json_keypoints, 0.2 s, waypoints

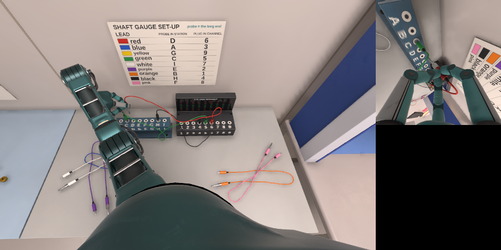R 631 157 1060, 41 -51 -76, 45 -61 65, 3, tips 0 -3 146, 11 7 151, -11 7 151. Base. Camera 100 -14 1635, 55 -11 -83, -20 -98 0
{"arm": {"points": [582.5, 218.2, 1151.6, 626.1, 164.4, 1052.9, 636.7, 150.2, 1068.1], "thumb": [0.0, -3.4, 146.1], "index": [11.4, 6.6, 151.4], "middle": [-11.5, 6.6, 151.2]}, "base": [0.0, 0.0, 0.000]}

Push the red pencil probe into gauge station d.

{"arm": {"points": [580.0, 217.8, 1145.1, 623.1, 162.1, 1047.5, 632.3, 150.0, 1060.5], "thumb": [0.0, -2.2, 145.4], "index": [-4.4, -2.5, 141.3], "middle": [4.1, -2.6, 141.5]}, "base": [0.1, 0.0, 0.000]}
